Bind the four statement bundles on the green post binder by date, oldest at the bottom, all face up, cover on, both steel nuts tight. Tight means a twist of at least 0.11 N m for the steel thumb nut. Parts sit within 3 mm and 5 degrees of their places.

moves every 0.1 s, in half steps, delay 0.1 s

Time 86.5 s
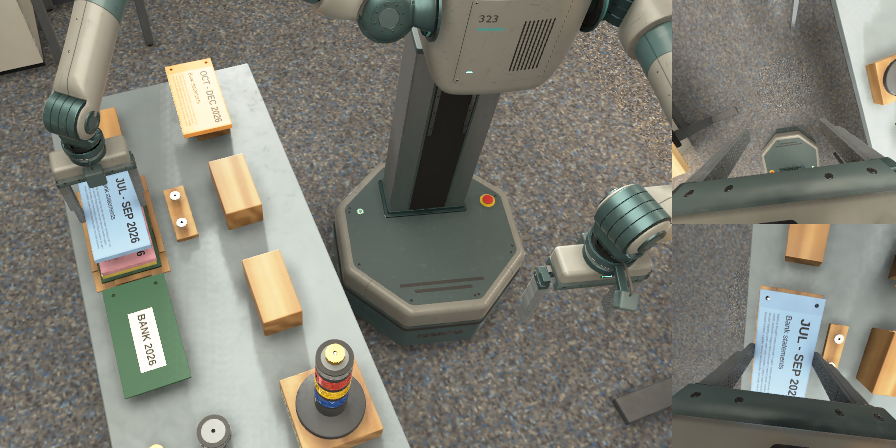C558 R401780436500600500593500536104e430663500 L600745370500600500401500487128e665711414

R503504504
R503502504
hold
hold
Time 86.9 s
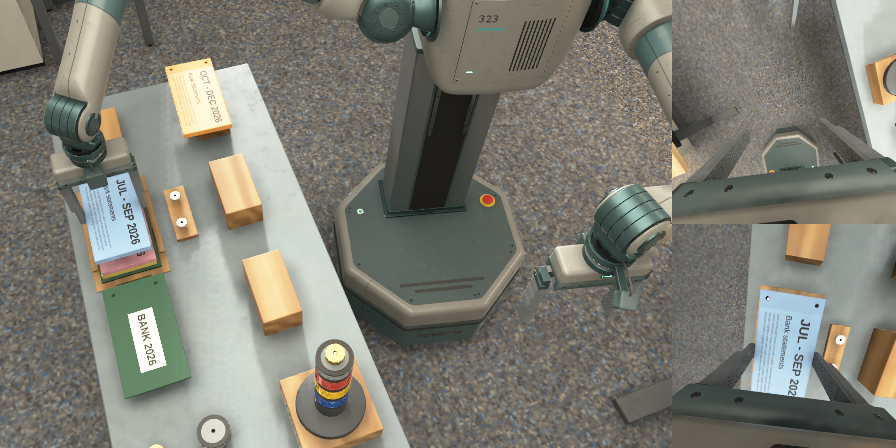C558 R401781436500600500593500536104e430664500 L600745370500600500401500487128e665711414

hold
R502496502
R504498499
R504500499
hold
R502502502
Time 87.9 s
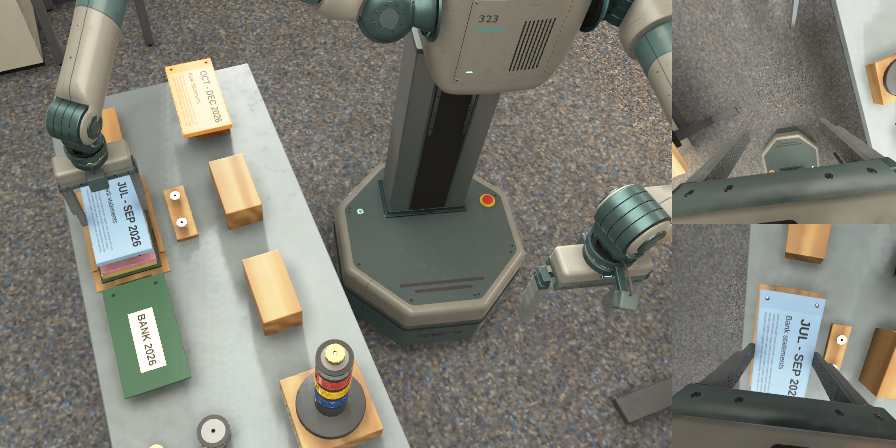C558 R401783436500600500593500536104e429665499 L600745370500600500401500487128e665711414

R500504502
hold
R502498502
hold
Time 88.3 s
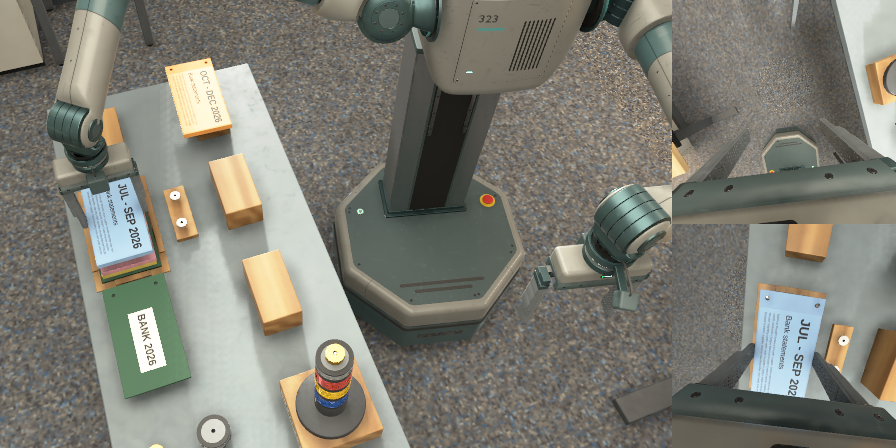C558 R401784436500600500593500536104e429666499 L600745370500600500401500487128e665711414

hold
R502500502
R503504504
R502508502
R502510502
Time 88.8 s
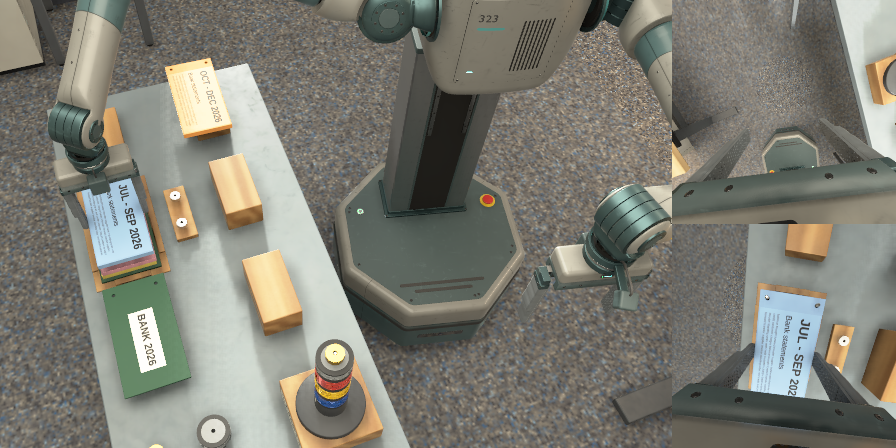C558 R401785436500600500593500536104e429666499 L600745370500600500401500487128e665711414

R500510502
R500512502
R503512504
R503510504
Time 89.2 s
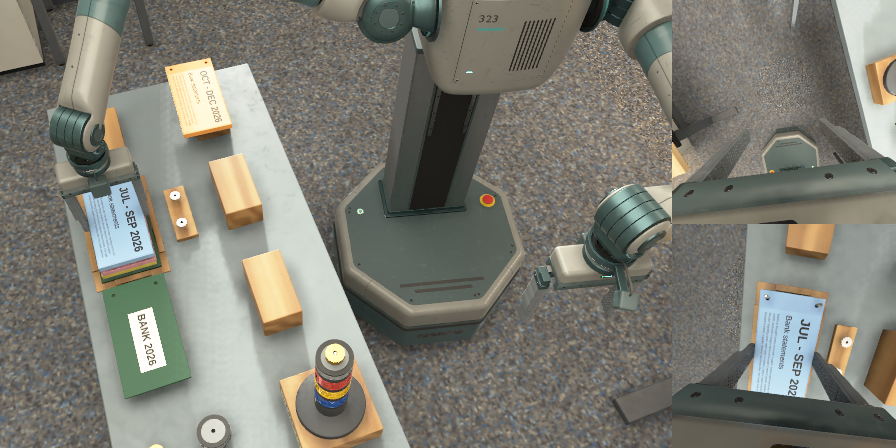C558 R401787436500600500593500536104e428668498 L600745370500600500401500487128e665711414

hold
hold
R502498502
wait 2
R502498502500500500523
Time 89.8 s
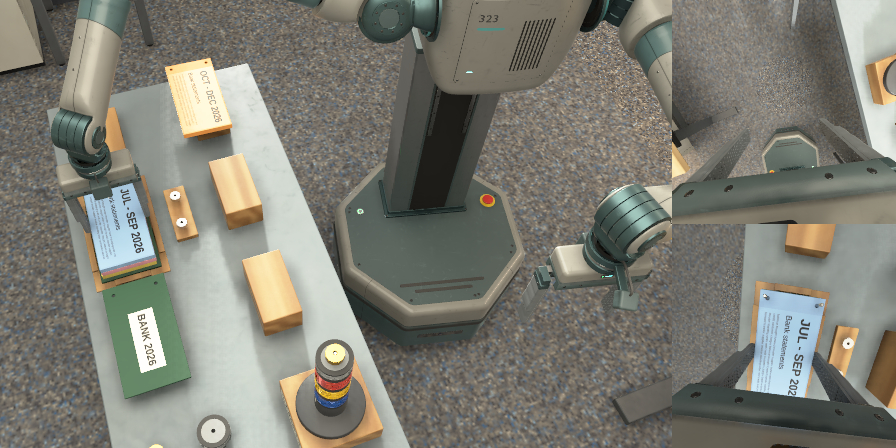C558 R401789436500600500593500536104e428669498 L600745370500600500401500487128e665711414

hold
hold
R500496502
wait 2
R503488504
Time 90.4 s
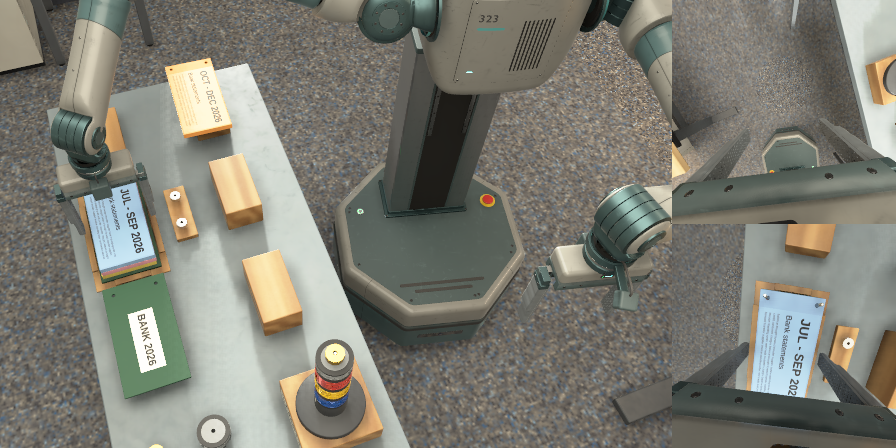C558 R401789436501600500593499536127e428669498 L600745370500600500401500487128e665711414

R503476504
R503452504
R503432506e514462512
R506418515
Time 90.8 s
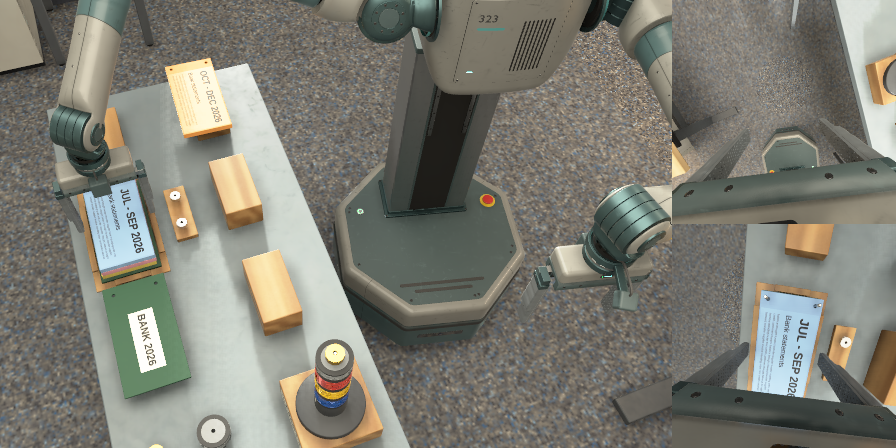C558 R401786436501600500593499536127e429667499 L600745370500600500401500487128e665711414

R512418533500502500500
R527438563
R539462594
R546482615500502500500
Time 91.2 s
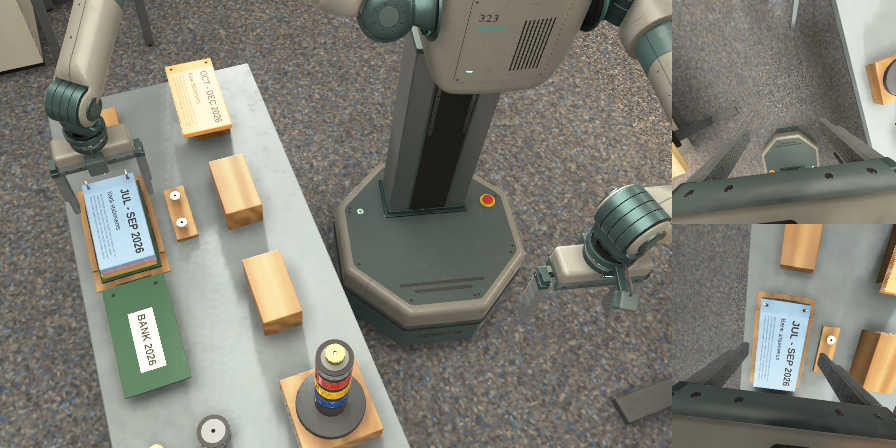C558 R403774440500600500593500536127e433657504 L600745370500600500401500487128e665711414

R549494625e540446569
R549498627500502500500
R549500625
R549498627500502498500
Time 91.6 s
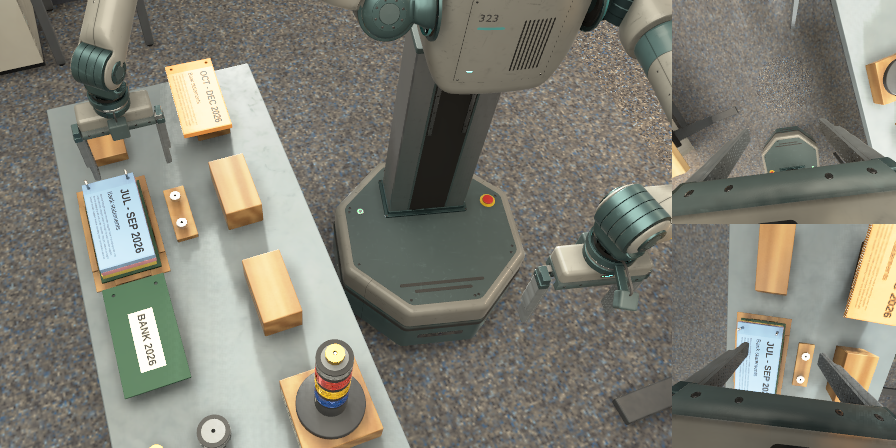C558 R410772459500600500594501535127e439648516 L600745370500600500401500487128e665711414

R549496629e546462571
R551496628
R553498626502502500500
R553498626
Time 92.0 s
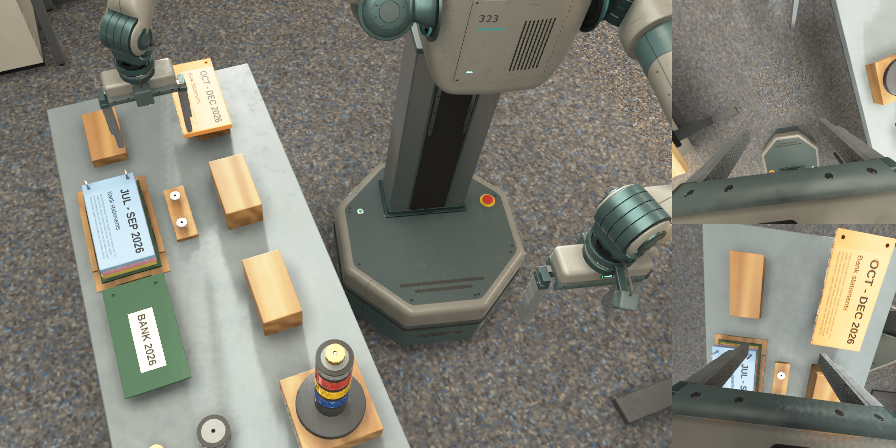C558 R417772479500600499594500534127e447641529 L600745370500600500401500487128e665712414

R551498622502502500500
R542498603e543476549
R537500580500502498500e534458483
R529500565e524442422
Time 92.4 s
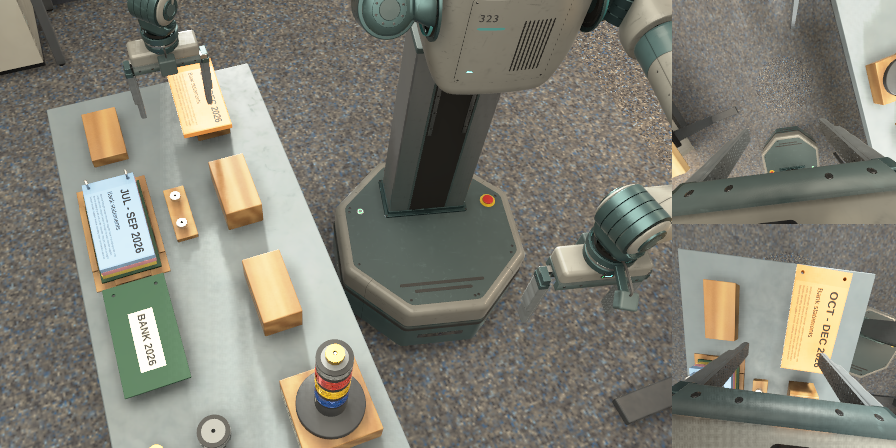C558 R425772499500600499594501533127e456636541 L600745370500600500401500487128e664711414

R524498555e518442395
R519500554e512458408
R518508558
R516516556
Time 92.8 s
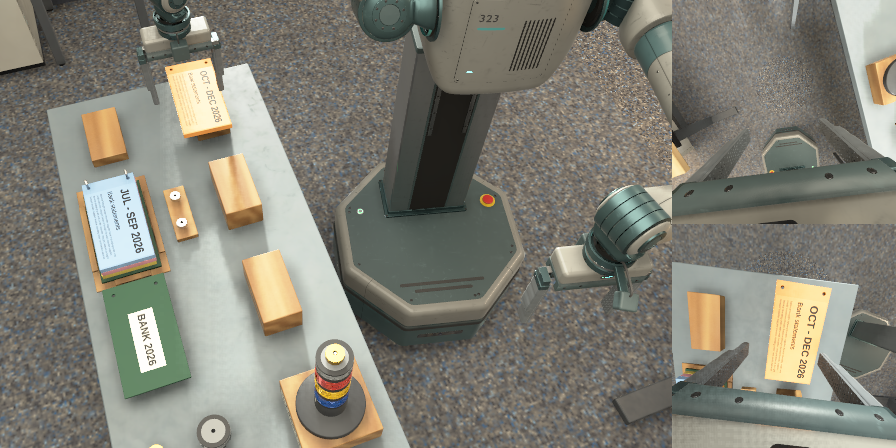C558 R430772508501600500594499533127e459627528 L600745370500600500401500487128e664711414

R512522543
R507520525
R506514511
hold
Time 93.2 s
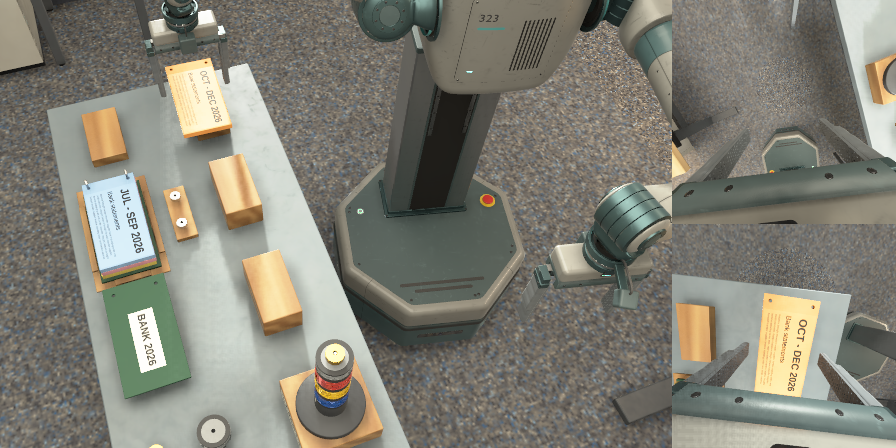C558 R432775515500600499595500533127e459628528 L600745371500600500401500487128e664711414

hold
hold
R500498502
hold
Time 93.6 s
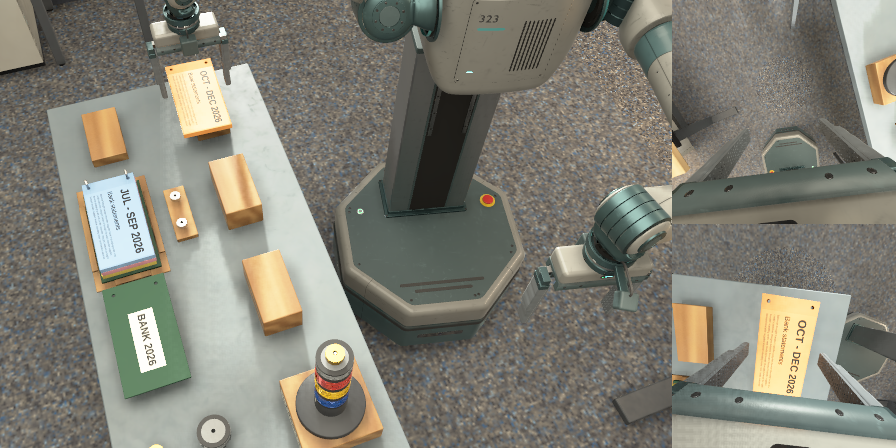C558 R432776516500600500595500533127e458629527 L600745370500600500401500487128e664712414

hold
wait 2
R500500502
hold
hold
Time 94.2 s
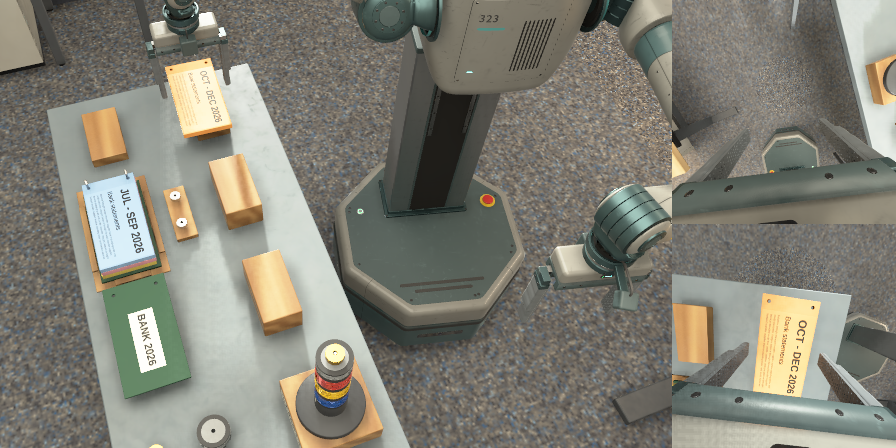C558 R432776516500600500595500533127e458629527 L600745370500600500401500487128e664712414

R502498502
hold
R502498502500500500494
R502504500
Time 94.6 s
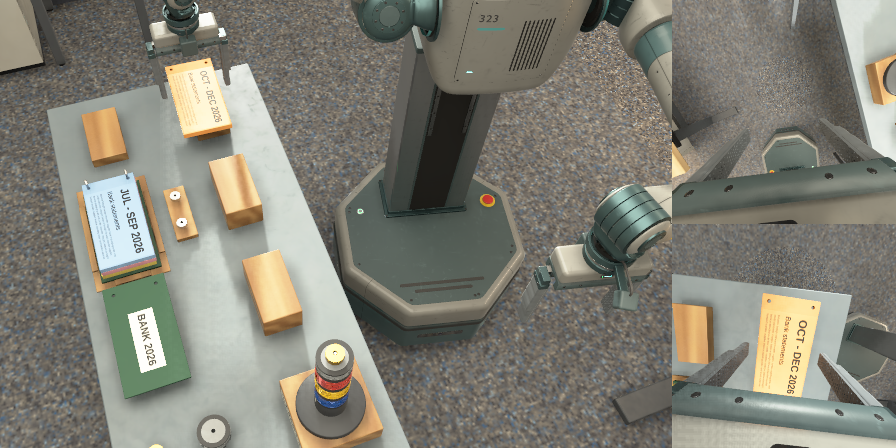C558 R432777516501600500595500533127e458629527 L600745370500600500401500487128e664712414

R502514498500500502495
R502524498
R504530497
R504524499
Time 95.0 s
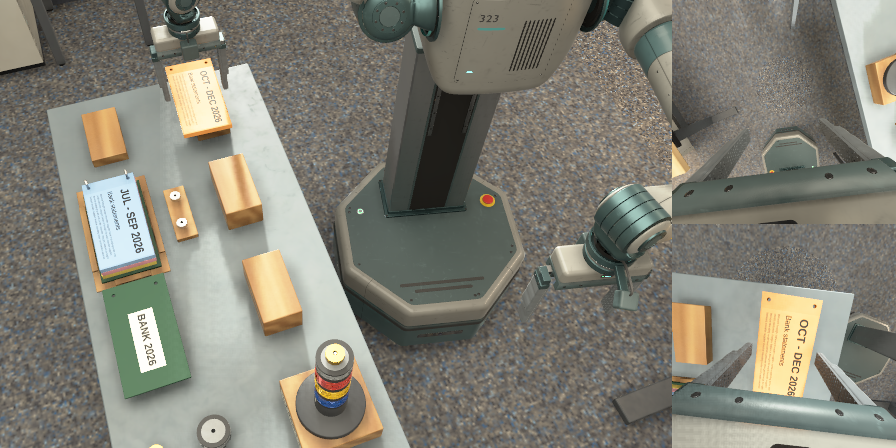C558 R432779515500600500595500533116e456630525 L600745370500600500401500487128e664712414

hold
R502504502
R502500502500500500460
R500500502500500500460
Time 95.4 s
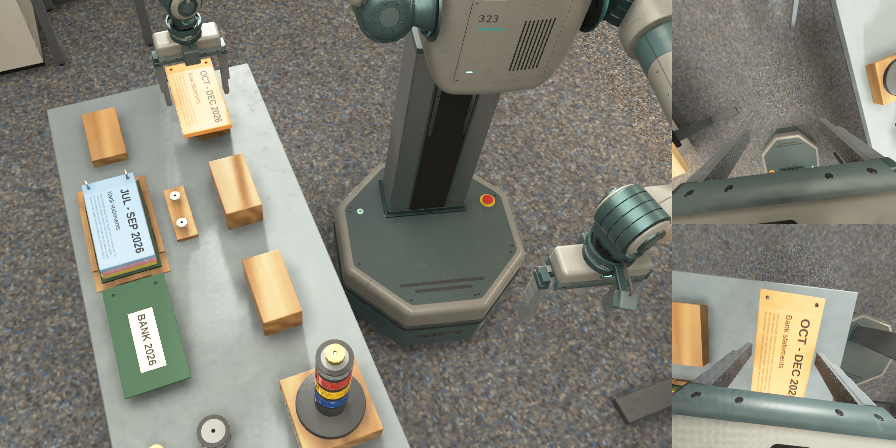C558 R432782515500600500595500533114e453632523 L600745370500600500401500487128e664712414

R500498502500500500490
R500498502500500500490
R500498502500500500490
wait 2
R502490502
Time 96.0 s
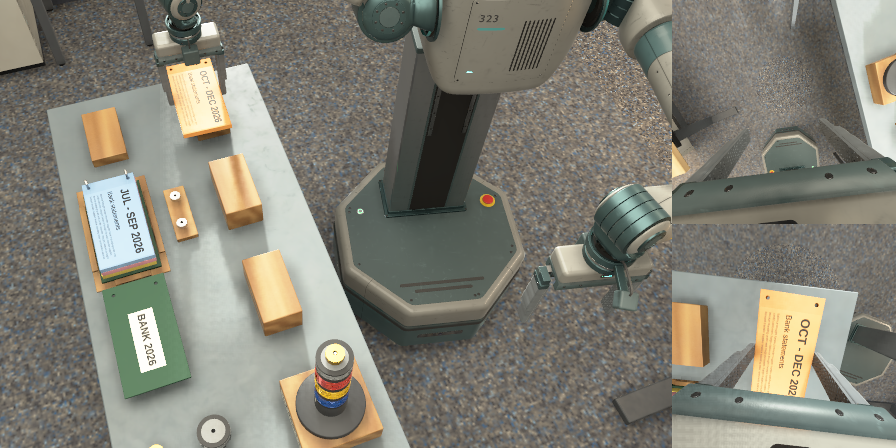C558 R432782515500600500595500532104e453632522 L600745370500600500401500487128e664712414

R502480500e512488502
R500462500
R497448494e536468515
R490450471
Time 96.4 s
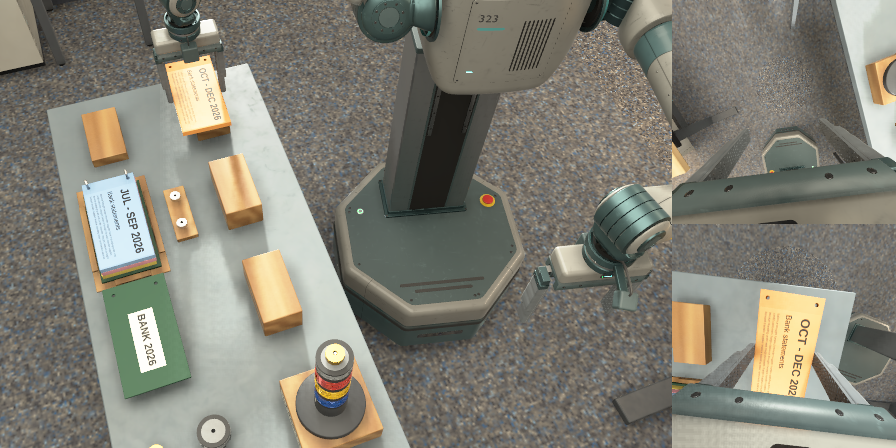C558 R432779514500600500595500533104e455630523 L600745370500600500401500487128e664711414

R480462442
R471478419
R465488404
R460494400498498500500
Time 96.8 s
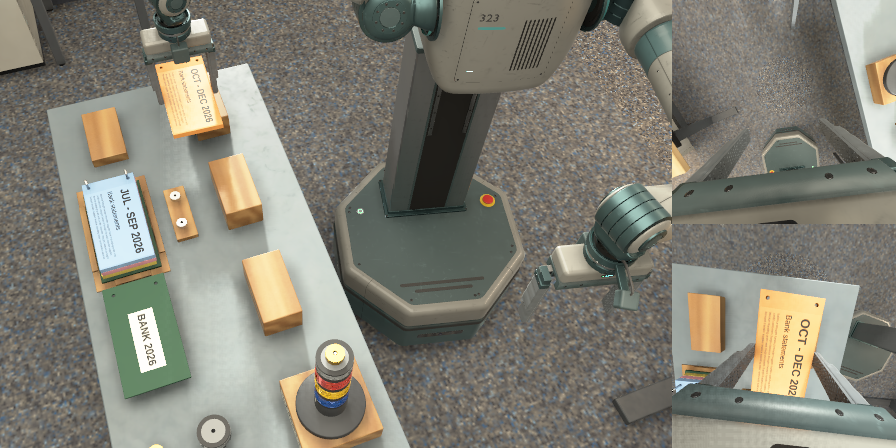C558 R428773505500600501595500533104e458627521 L600745370500600500401500487128e664711414

R460494400e471522464
R462496400
R462496398498498500500
R462498398e465534468
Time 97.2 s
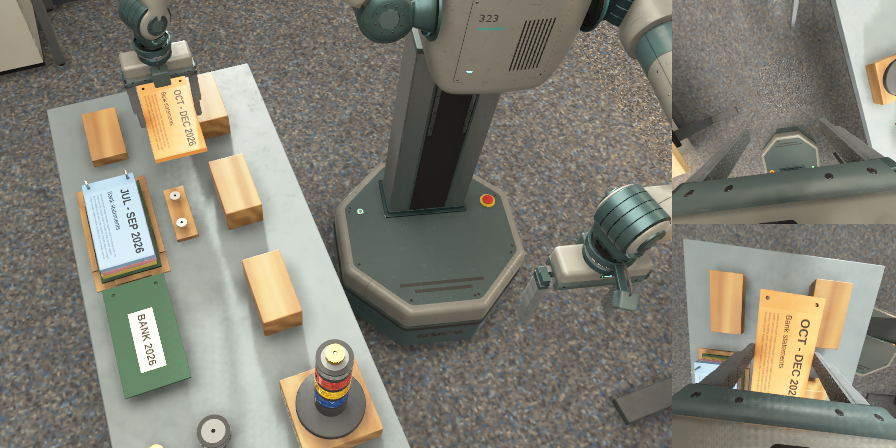C558 R422773488500600500594500533104e454629514 L600745370500600500401500487128e665711414

R462498396
R462498398
R462498398498498500500
R460498398
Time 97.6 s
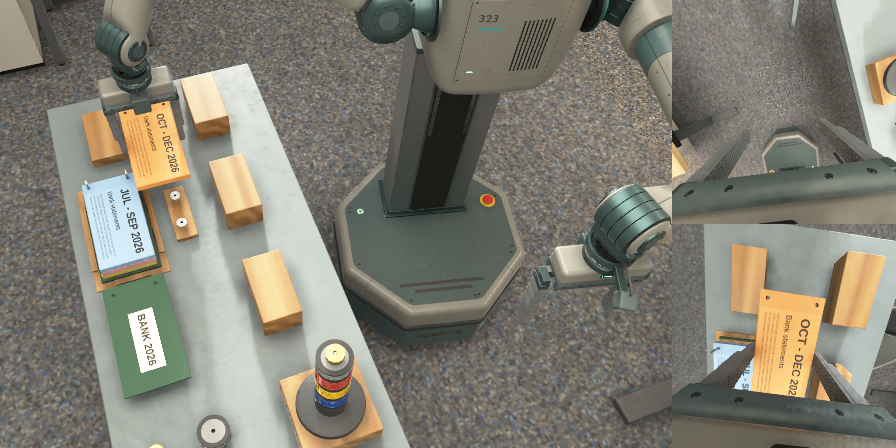C558 R415773471500600501594499534104e448634508 L600745370500600500401500487128e665711414

R458498397
R460498396
R462498396498498502500e472544439
R462498396
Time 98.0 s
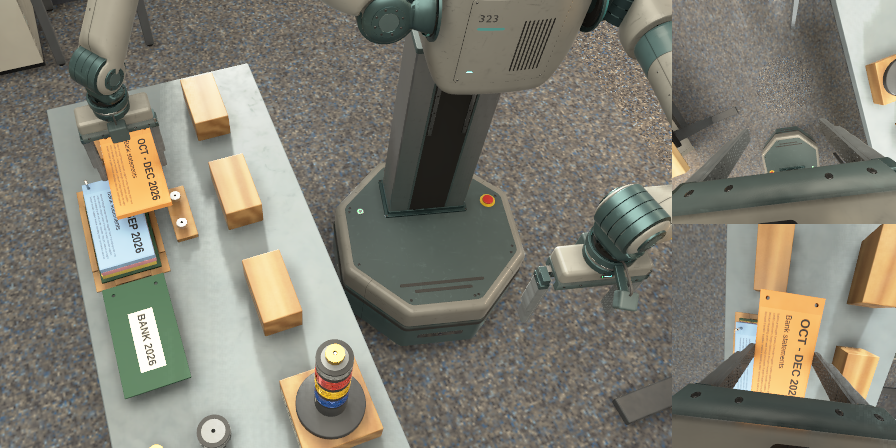C558 R408773454501600500594499535104e443641500 L600745370500600500401500487128e665711414

R464500400
R471508417e475548447
R478518440
R488522467498500500500
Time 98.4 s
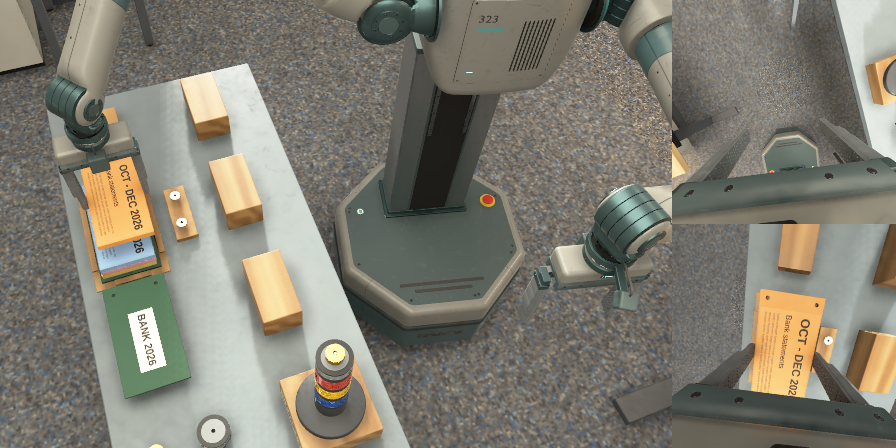C558 R402774439500600501593500536104e439648491 L600745370500600500401500487128e665711414

R494522485
hold
hold
hold
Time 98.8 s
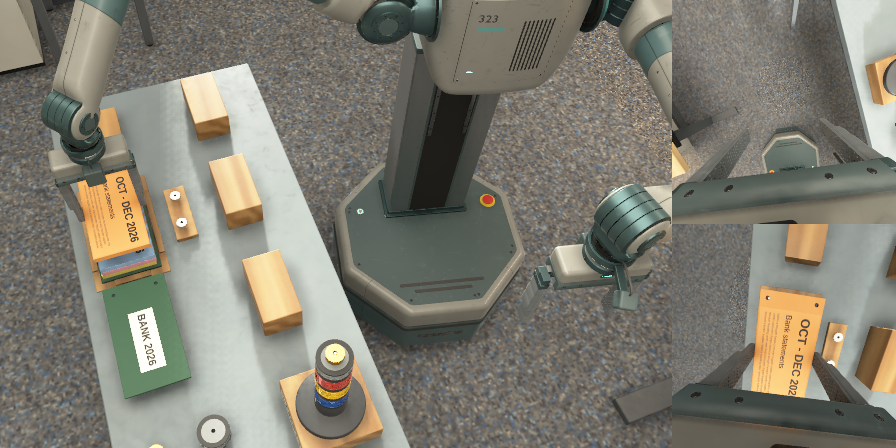C558 R401778435500600500593500536104e437652488 L600745370500600500401500487128e665711414

hold
hold
hold
R503496504
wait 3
R503494504
R503496506
R503498506
R503502504
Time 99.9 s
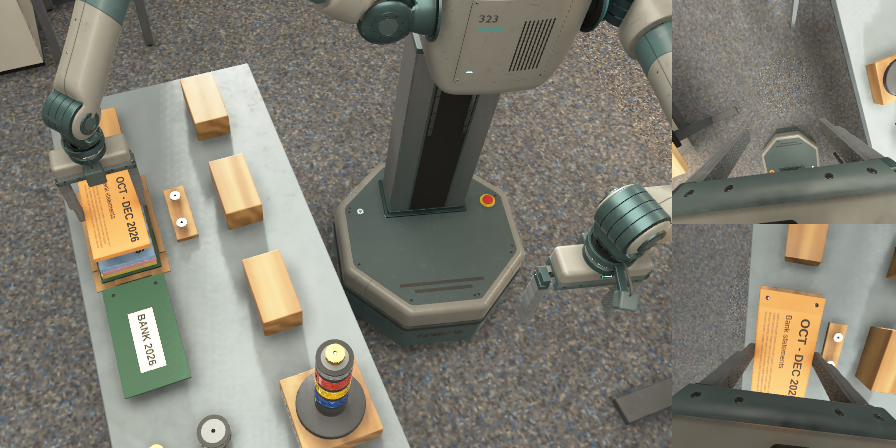C558 R401778436500600500593500536104e437652488 L600745370500600500401500487128e665711414

R503504504
R501506504
R503506504
R503506504
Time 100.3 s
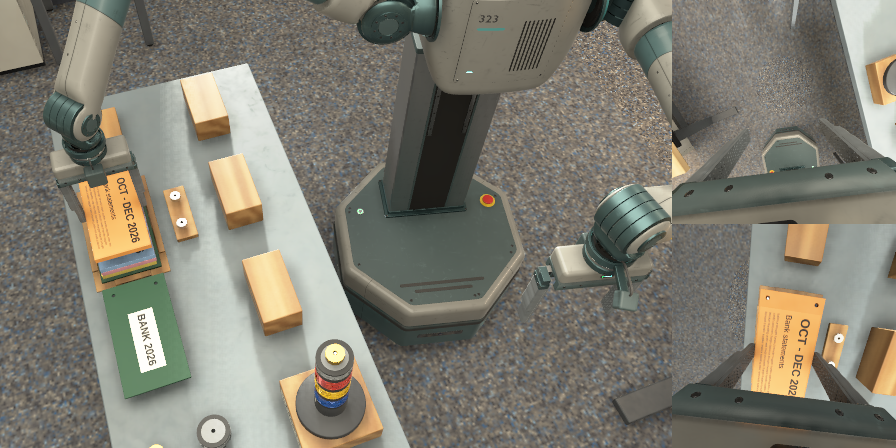C558 R401779436500600500593500536104e436653488 L600745370500600500401500487128e665711414

R503504504
hold
hold
hold
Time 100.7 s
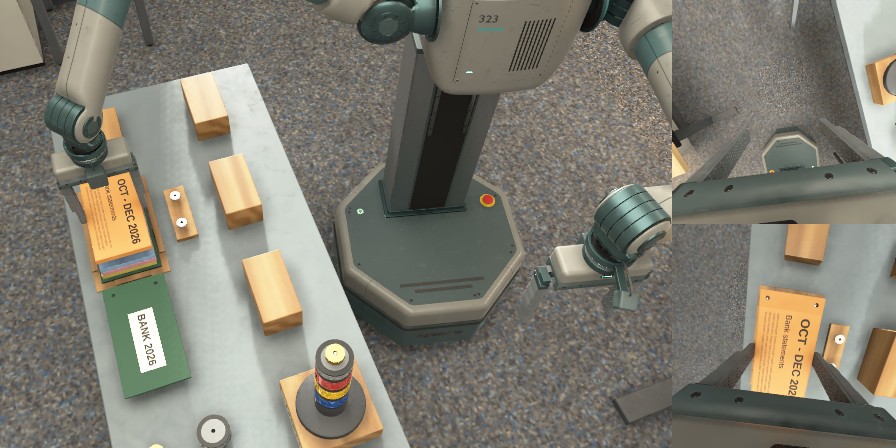C558 R401781436500600500593500536104e436654488 L600745370500600500401500487128e665711414

hold
R500498502
R500500502
R500500502
R500502502e498506488
R502504502
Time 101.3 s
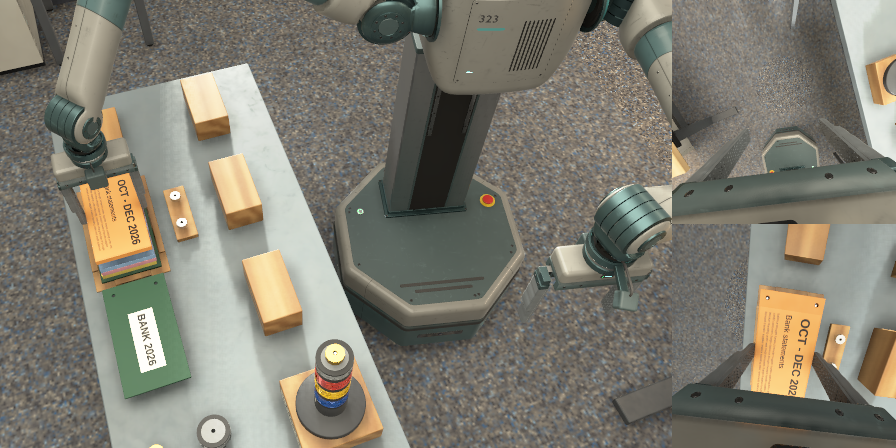C558 R401781436500600500593500536104e436654488 L600745370500600500401500487128e665711414

R502506502
R502506502
R502506502
hold
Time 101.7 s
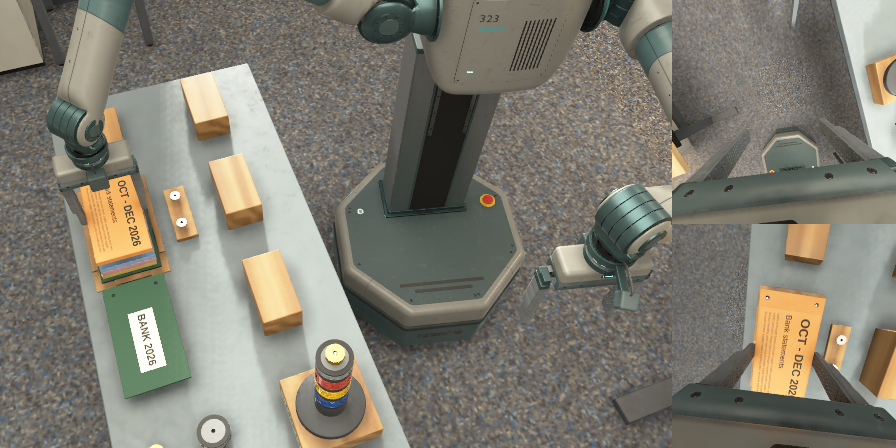C558 R401782436499600501593501536105e436654486 L600745370500600500401500487128e665711414

hold
hold
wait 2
R502496502496500497500
hold
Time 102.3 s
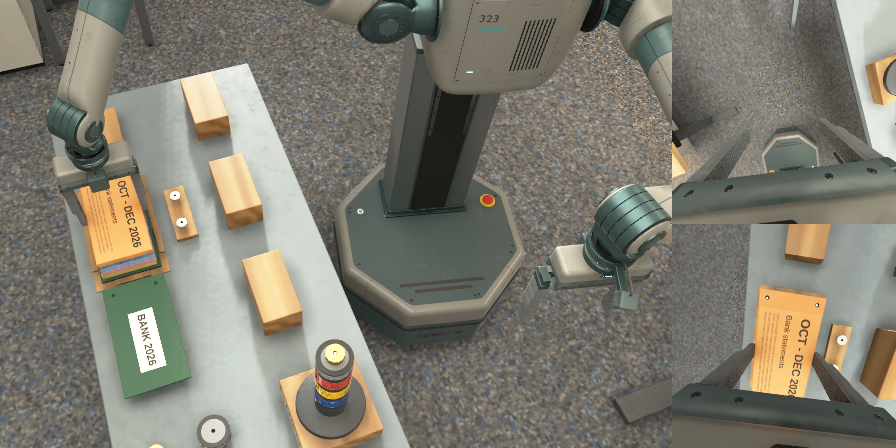C558 R401782436499600501593500536104e436654486 L600745370500600500401500487128e665711414

R500496502494500497500
hold
hold
hold
